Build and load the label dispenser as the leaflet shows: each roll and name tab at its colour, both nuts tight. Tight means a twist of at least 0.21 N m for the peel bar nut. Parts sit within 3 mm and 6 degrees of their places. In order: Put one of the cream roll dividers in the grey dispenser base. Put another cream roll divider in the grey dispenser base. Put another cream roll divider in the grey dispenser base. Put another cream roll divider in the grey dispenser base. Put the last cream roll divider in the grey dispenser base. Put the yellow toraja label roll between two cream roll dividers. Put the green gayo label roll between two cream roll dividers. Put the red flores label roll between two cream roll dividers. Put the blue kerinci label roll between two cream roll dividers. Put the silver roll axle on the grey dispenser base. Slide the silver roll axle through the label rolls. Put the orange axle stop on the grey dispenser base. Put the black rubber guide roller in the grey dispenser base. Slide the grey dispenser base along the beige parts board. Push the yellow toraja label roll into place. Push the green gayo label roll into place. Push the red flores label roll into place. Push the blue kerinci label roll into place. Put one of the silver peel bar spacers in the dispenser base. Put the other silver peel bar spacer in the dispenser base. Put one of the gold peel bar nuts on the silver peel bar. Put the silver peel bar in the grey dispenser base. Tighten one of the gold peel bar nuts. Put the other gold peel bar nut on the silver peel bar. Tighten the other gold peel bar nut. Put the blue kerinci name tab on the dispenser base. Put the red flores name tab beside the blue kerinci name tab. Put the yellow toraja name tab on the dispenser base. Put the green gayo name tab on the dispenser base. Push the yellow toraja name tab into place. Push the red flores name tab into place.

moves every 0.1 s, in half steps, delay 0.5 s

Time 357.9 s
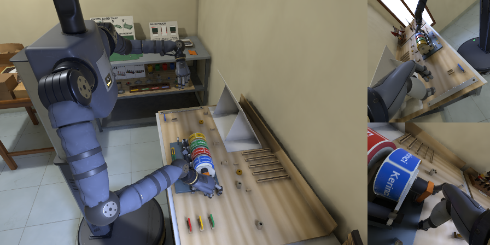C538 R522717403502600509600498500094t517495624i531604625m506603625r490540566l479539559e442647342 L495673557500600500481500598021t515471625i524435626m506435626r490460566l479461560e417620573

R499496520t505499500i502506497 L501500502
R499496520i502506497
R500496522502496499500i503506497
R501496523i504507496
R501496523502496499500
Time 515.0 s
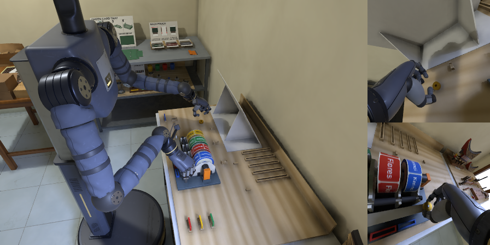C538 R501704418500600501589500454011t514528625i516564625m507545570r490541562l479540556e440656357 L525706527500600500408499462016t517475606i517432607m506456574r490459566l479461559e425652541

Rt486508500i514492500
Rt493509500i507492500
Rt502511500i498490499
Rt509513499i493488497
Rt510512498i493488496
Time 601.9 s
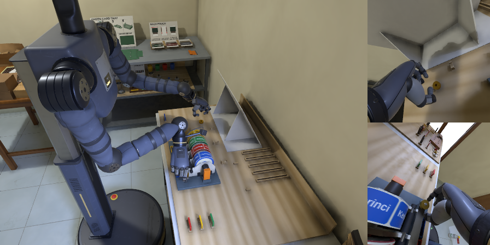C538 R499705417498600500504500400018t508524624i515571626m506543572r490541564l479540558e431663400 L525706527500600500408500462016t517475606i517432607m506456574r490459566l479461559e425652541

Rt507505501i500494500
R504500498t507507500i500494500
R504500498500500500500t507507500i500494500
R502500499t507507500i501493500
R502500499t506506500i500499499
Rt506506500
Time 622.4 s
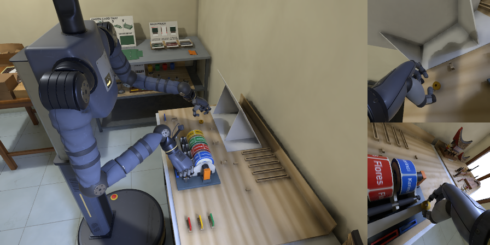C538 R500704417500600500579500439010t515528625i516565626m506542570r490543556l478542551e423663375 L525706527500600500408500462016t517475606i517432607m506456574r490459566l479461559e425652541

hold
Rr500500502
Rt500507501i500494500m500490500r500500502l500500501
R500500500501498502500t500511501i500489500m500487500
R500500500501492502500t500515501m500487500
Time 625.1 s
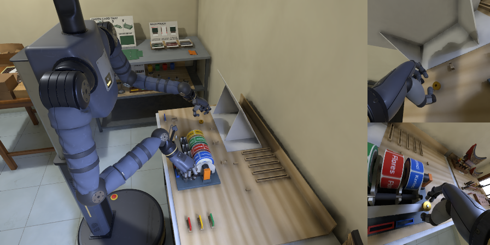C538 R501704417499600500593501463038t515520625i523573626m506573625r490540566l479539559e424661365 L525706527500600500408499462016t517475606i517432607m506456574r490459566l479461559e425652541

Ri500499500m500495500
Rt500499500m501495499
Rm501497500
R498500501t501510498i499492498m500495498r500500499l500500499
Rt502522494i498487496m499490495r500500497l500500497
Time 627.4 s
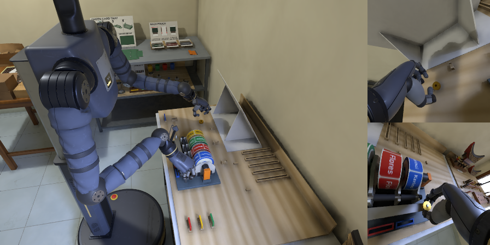C538 R501704417500600500591500459017t514528624i523561626m506559625r490541557l479541551e424661367 L525706527500600500408499462016t517475606i517432607m506456574r490459566l479461559e425652541

hold
hold
R499500503500502500500
R499500503500506500500t508531488
R499500503501508502500
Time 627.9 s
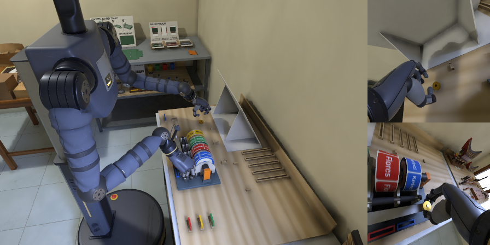C538 R501704417499600500589501454017t513528624i524561626m506559625r490543556l478541551e424662369 L526706527500600500408499462016t517475606i517432607m506456574r490459566l479461559e425652541

R499500503501508502500
R499500503500506500500
R499502503500508500500
R499502503500508500500
R499502503500508500500
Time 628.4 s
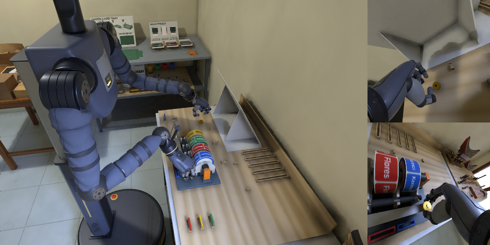C538 R501704417500600500587500451017t513528624i524561626m507559625r490543556l478541551e424662370 L525706527500600500408499462016t517475606i517432607m506456574r490459566l479461559e425652541

Rt510531487m499487494
hold
hold
R499500503501504502500t512532487
R499500503501506502500
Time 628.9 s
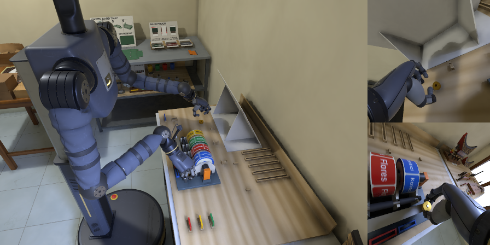C538 R501704417500600500584500446017t512528624i524561626m507560625r490543556l478541551e423663372 L525706527500600500408500462016t517475606i517432607m506456574r490459566l479461559e425652541

R499500503500508500500
R499500503500508500500
R499500503501508502500
R501500502501508502500
R501500502502508499500t514532487i497480492e506502504
hold
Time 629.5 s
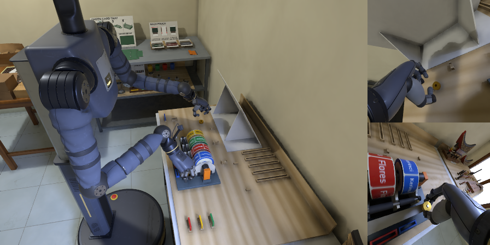C538 R501704417500600500582500443017t512528623i524561626m507560625r490543556l478541551e423663374 L525706527500600500408499462016t517475606i517432607m506456574r490459566l479461559e425652541

R499500503500504500500
R501498502500504500500
R502498504t514532486i493480491
R502500504500504500500
hold
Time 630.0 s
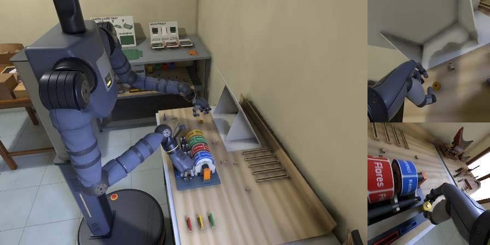C538 R501704417500600500579500438017t511528623i524560625m507560625r490543556l478541551e424663375 L525706527500600500408500462016t517475606i517432607m506456574r490459566l479461559e425652541

hold
R500500500500500500500
hold
Rt515533486i499479491m499488495
hold
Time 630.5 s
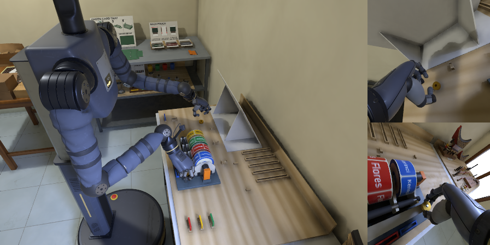C538 R501704417500600500577500437017t512528624i522562626m507560625r490543556l478541551e424663376 L525706527500600500408500462016t517475606i517432607m506456574r490459566l479461559e425652541

hold
hold
hold
hold
hold
hold
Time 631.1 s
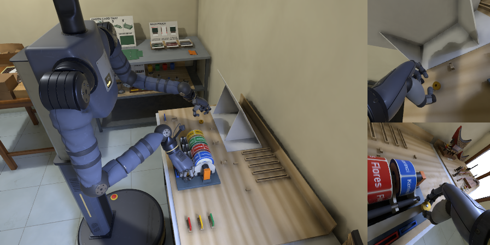C538 R501704416500600500578500437017t514528624i522562626m507559625r490543556l478541551e424663375 L525706527500600500408500462016t517475606i517432607m506456574r490459566l479461559e425652541

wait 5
Rt512528489i499481493m499491496
Rt505512497i500492498m499496499
Rt500499500i499501500m500501500
Rt500498500i498502500m501502500
Rt500497500i499503500m501503500
Rt501497500i499503500m500504500
Rt501493500i500508500m500511500r500500503l500500502
Rt501494500i501507499m499511499r500499504l500499503
Rt501498500i502504499m499507500r500497504l501498506
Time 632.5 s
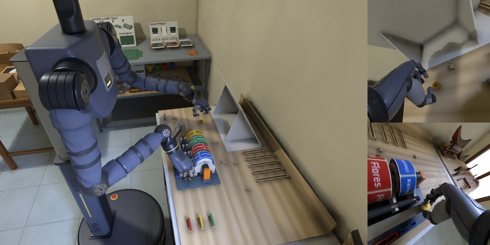C538 R501704416500600500578500437019t514527624i523563626m506559625r490543556l478541551e424663375 L525706527500600500408500462016t517475606i517432607m506456574r490459566l479461559e425652541

Rt501501500r500498505
Rr500499505l500500503
Rt500501500r500500504l500500502
Rl500500502
R500496500r500500502
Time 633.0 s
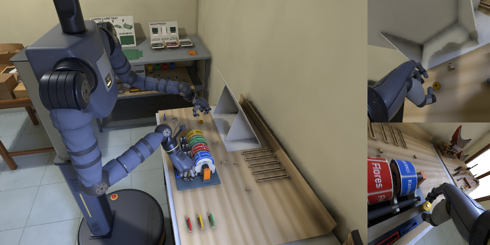C538 R501704417500600500577500436036t514520624i522571626m507570625r490542559l478541553e424663376 L525706527500600500408499462016t517475606i517432607m506456574r490459566l479461559e425652541

R500490500
R499480498
R498472496l500499501
R500462494
R500456494
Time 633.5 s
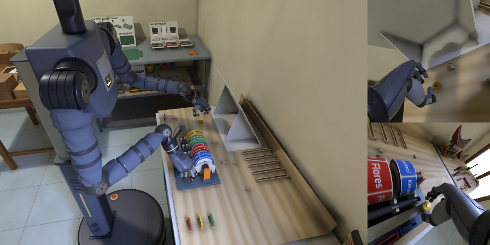C538 R501704417500600500577500436036t515521624i523572625m506573625r490540565l479540558e424663376 L525706527500600500408499462016t517475606i517432607m506456574r490459566l479461559e425652541

R500468496
R499486498
hold
hold
R501496493500494500500
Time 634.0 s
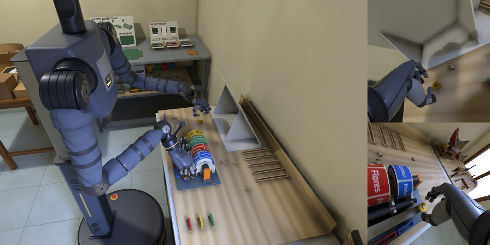C538 R501698416500600500577500436036t515521624i523572625m506573625r490540566l478539560e424663376 L525706527500600500408499462016t517475606i517432607m506456574r490459566l479461559e425652541

R505490485500488500500
R509484475500482500500
R513478464500476500500
R514472455500472500500e508482430
R514470449502470499500
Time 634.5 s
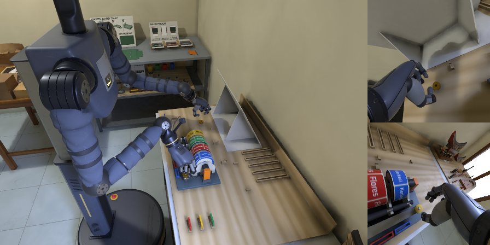C538 R501694415500600500577500436036t515521624i523572625m506573625r490540566l478539560e425663376 L525706527500600500408499462016t517475606i517432607m506456574r490459566l479461559e425652541

R516474444502470499500
R518478439500470500500
R521480435500470500500
R521480435500470500500
R518480439500470500500
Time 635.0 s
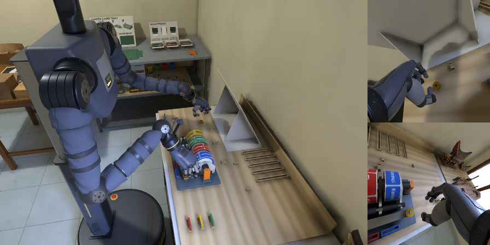C538 R503689408500600500587500452036t515521624i523572625m506573625r490540566l478539560e426661364 L525706527500600500408499462016t517475606i517432607m506456574r490459566l479461559e425652541

R515480442500470500500
R515484442500470500500e497434424
R514486440500470500500
R516484439502472499500
R517482441502474499500
